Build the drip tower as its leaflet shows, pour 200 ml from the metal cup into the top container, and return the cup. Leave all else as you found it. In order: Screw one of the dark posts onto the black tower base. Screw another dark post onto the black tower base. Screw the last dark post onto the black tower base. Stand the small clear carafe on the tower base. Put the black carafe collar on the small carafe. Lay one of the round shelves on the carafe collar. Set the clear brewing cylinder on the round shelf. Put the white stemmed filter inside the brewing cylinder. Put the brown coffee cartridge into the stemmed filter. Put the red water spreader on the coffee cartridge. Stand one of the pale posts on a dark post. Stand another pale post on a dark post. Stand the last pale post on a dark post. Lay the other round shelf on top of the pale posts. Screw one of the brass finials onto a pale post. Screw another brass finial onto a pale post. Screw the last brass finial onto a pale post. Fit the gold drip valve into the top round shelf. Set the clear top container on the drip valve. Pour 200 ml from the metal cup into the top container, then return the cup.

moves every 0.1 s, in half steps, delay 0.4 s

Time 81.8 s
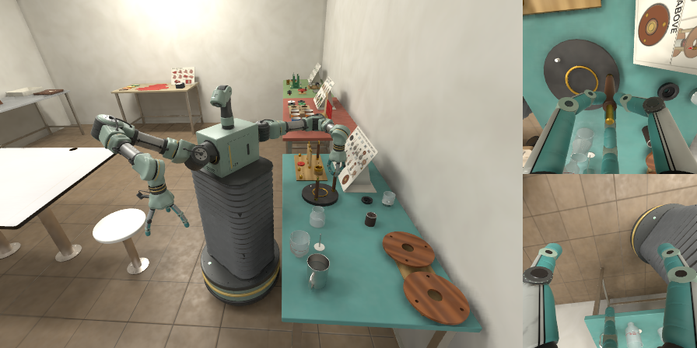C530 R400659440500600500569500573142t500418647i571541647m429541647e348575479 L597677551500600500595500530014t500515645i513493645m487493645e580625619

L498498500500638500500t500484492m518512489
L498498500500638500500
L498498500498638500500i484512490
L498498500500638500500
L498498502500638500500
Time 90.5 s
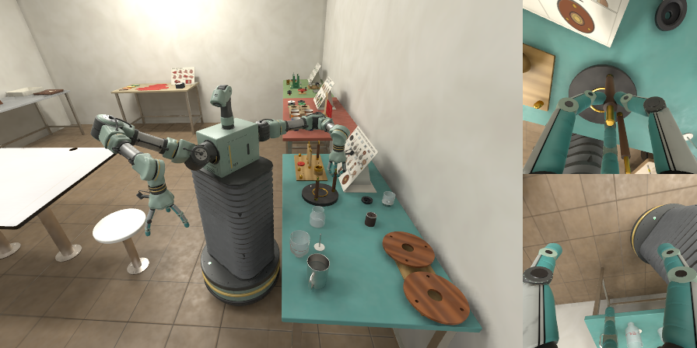C530 R400659440500600500569500573142t500418647i571541647m429541647e348575479 L597678551500600500567500426014t500515646i513492646m487493646e580623620

L498498502500636500500e500480496
L498498502500636500500
L498498502500634500500
L498498502500634500500
L498498502500634500500
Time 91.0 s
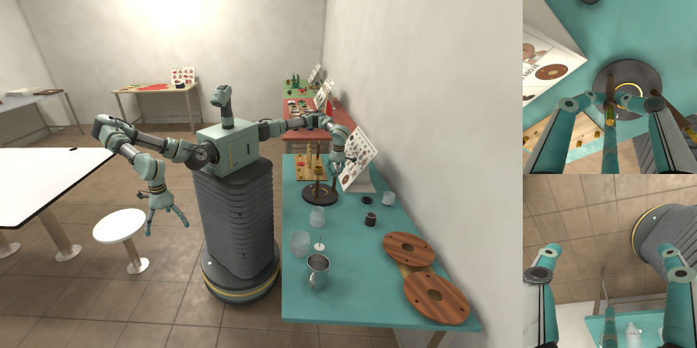C530 R400659440500600500569500573142t500418647i571541647m429541647e348575479 L597678551500600500477500403014t500515646i513492646m487493646e580620620

L498498502500636500500
L498498502500636500500
L498498502500628500500
L498498502500592500500
hold
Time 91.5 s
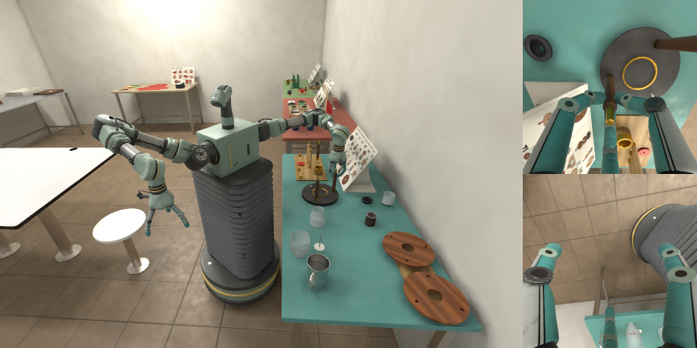C530 R400659440500600500569500573142t500418647i571541647m429541647e348575480 L597678551500600500407500464014t500515646i513492646m487493646e580617620

hold
hold
hold
Lt500489495i487510492m514507492
Lt500496499i495503498m505503498
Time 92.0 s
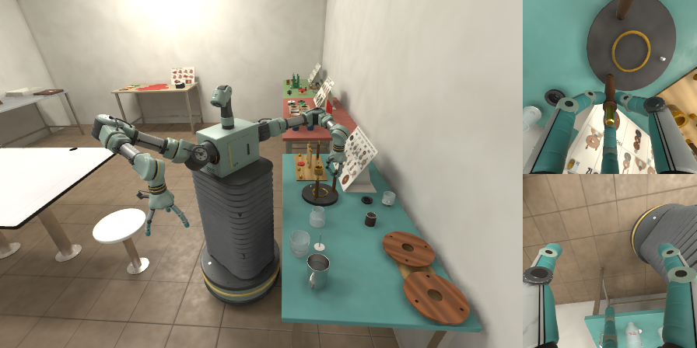C530 R400659440500600500569500573142t500418647i571541647m429541647e348575480 L597678551500600500405500532014t500515646i513492646m487493646e580616620

Lt500501500i501500500m499500500
L498498502500490500500t500502500i502499500m498499500
L500498502500454500500t500504500i503499500m497499500
L500498500500414500500t500504500i503498500m497498500
L500498500500382500500t500503500
L500498500500370498500i502498500m497498500
L498498502500366498500t500502500i502499500
L498496502498366498500m498499500
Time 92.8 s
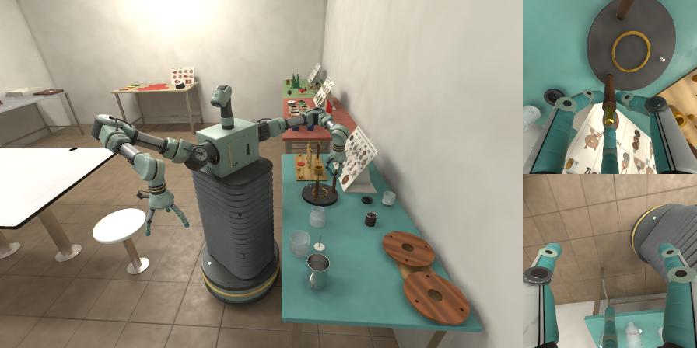C530 R400659440500600500569500573142t500418647i571541647m429541647e348575480 L597678551500600500404500526019t500518646i516491646m485491646e580616620

L498496502498366500500i502500500m498499500
L498498502498366500500e500504500
L500498500500366500500
L500498500500364500500
L498498500500364500500t500501500
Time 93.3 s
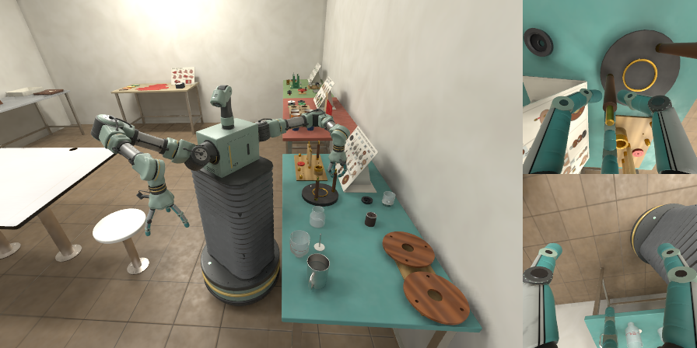C530 R400659440500600500569500573142t500418647i571541647m429541647e348575479 L597678551500600500414500449027t500521646i518489646m482489646e580618620

L498498502500366500500
L498498502500366500500
L498498502500366500500
L498498502500366500500
L500498500500366500500
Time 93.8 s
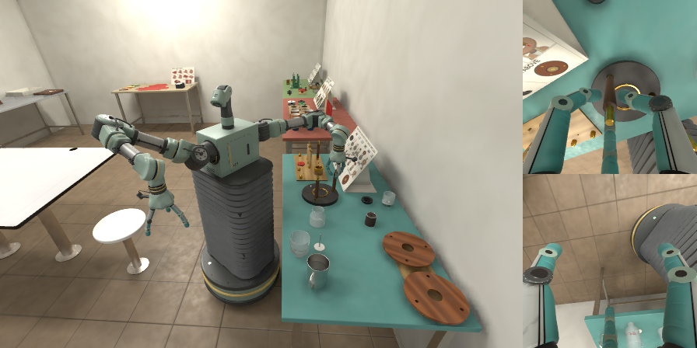C530 R400659440500600500569500573142t500418647i571541647m429541647e348575479 L597678551500600500494500400029t500522646i520489646m480489646e580620619

L500498500500366500500
L500498500500364500500
L498496502500364500500
L498498502500366500500
L498498502500366498500
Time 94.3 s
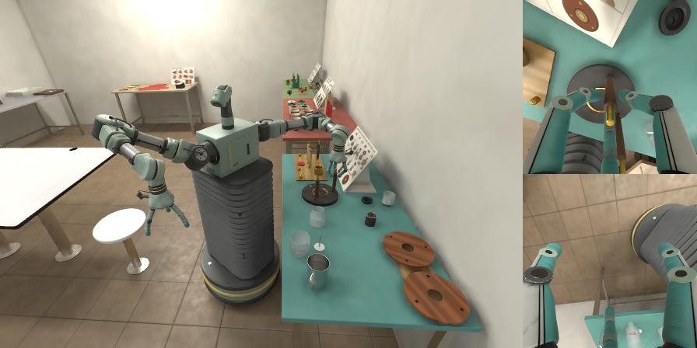C530 R400659440500600500569500573142t500418647i571541647m429541647e348575479 L597678551500600500584500446030t500523646i520489646m480489646e580623619

L498498500500366498500
L498498500500366500500
L498498502498366500500
L500498502498366500500
L500498502500366500500e500508500
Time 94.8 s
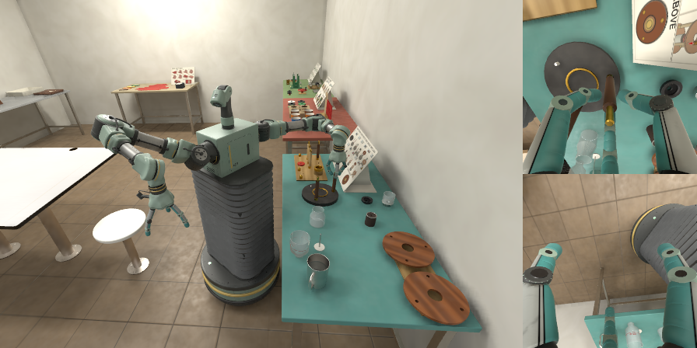C530 R400659440500600500569500573142t500418647i571541647m429541647e348575479 L597678551500600500592500540030t500523646i520489646m480489646e580626619

L498498502500366500500
L498498502500372500500t500497500i497502500m503502500
L498496500500408500500i496502500m504502500
L500498500500448500500t500496500i496502500
Lt500496500i496502500m504502500
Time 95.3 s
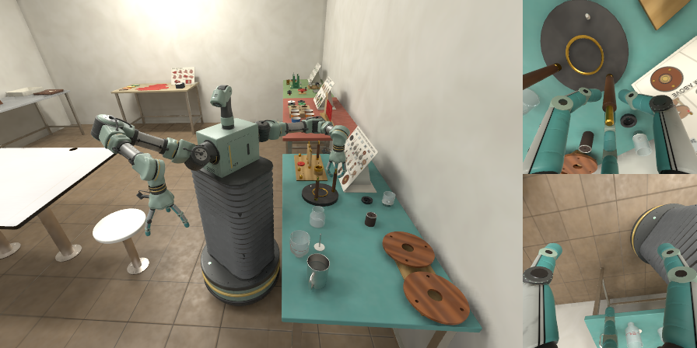C530 R400659440500600500569500573142t500418647i571541647m429541647e348575479 L597678551500600500519500598030t500523646i520489646m480489646e580630619

L498498502i496502500m504502500
Lt500496500i496502500m504502500
Lt500496501i499500500m504502500
Lt500501500i499501499m501501499
Lt500495497i491506495m508505495
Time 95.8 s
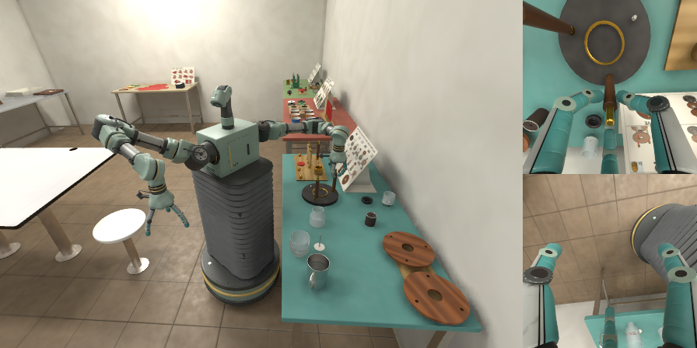C530 R400659440500600500569500573142t500418647i571541647m429541647e348575480 L597678551500600500460500591021t500519646i516491646m484491646e580631618

L500498502500524500500t500490494i484510491m515509491
L498498502500566500500
L498496502500604500500
L498496502500626500500m514507492
L498496502500634500500t500490495i485509491m516508491
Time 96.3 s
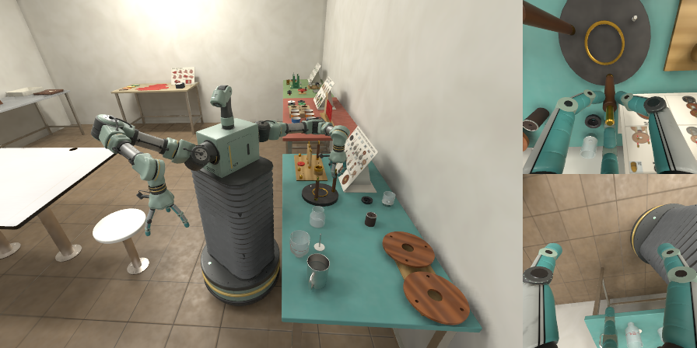C530 R400659440500600500569500573142t500418647i571541647m429541647e348575480 L597678551500600500460500592016t500516646i514492646m486492646e580631618

L500496502500636500500t500488494i483510490m518509490
L500496502500636500500t500486493i481512488m519510488
L500496502500634500500
L498496502500634500500m519510488
L498496502500634500500
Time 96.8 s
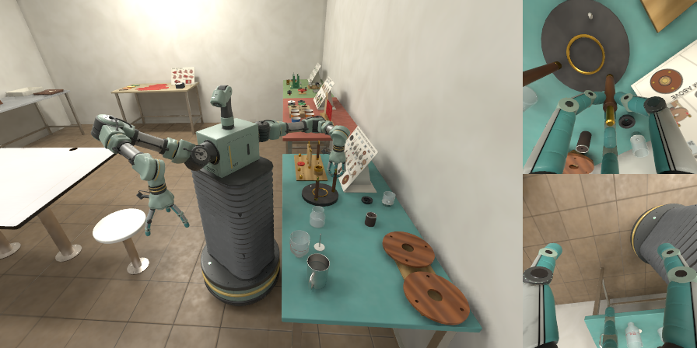C530 R400659440500600500569500573142t500418647i571541647m429541647e348575480 L597678551500600500525500597015t500516645i513492646m487493646e580629619

L500496502500636500500
L500496502500636500500
L500496502500636498500
L500496502500636498500
L498496502500636500500
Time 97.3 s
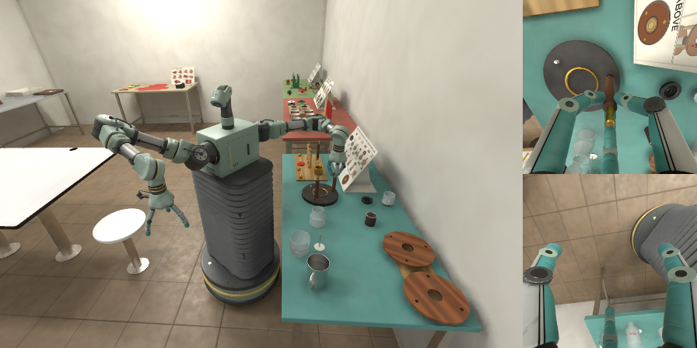C530 R400659440500600500569500573142t500418647i571541647m429541647e348575480 L597679551500600500597500524014t500515645i513492646m487493646e580626619

L500496502500636500500
L500496502500636500500m520509488
L500496502500634500500
L498496502500634500500
L498496502500634500500
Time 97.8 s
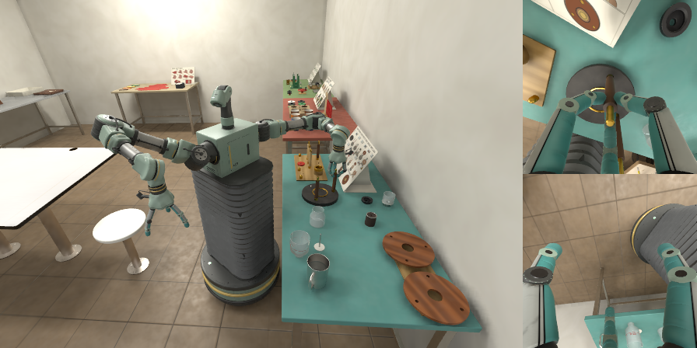C530 R400659440500600500569500573142t500418647i571541647m429541647e348575480 L597679551500600500580500440014t500515645i513492646m487493646e580623619

L498496502500636500500
L498496502500636500500
L498496502500636500500
L498496500500636500500e500484498
L498496500500636500500
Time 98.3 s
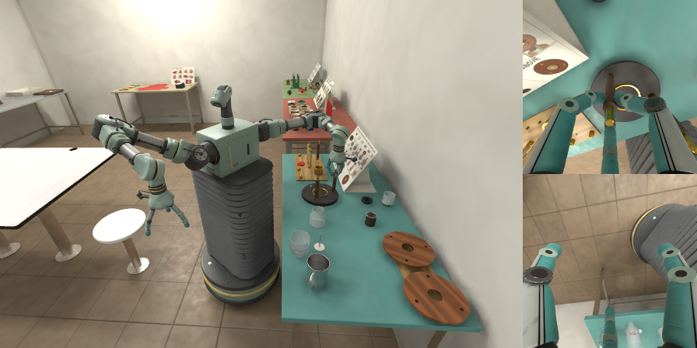C530 R400659440500600500569500573142t500418647i571541647m429541647e348575480 L597679551500600500486500401014t500515645i513492646m487493646e580621620

L498496500500636500500
L498498502500636500500
L498498502500636500500
L498496502500612500500i482513488m520508488
L498496502500570500500
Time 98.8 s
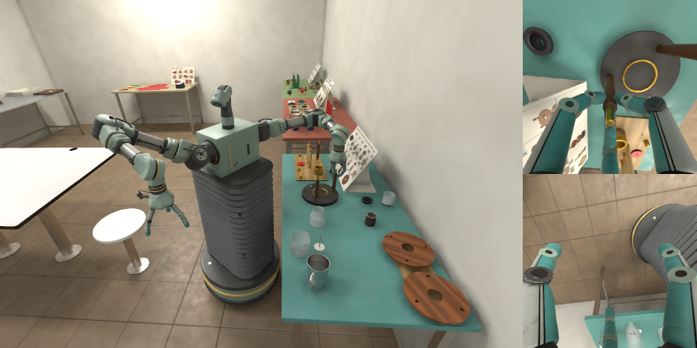C530 R400659440500600500569500573142t500418647i571541647m429541647e348575480 L597679551500600500410500456014t500515645i513492646m487493646e580618620

hold
hold
hold
hold
Lt500493497i490507495m510505495
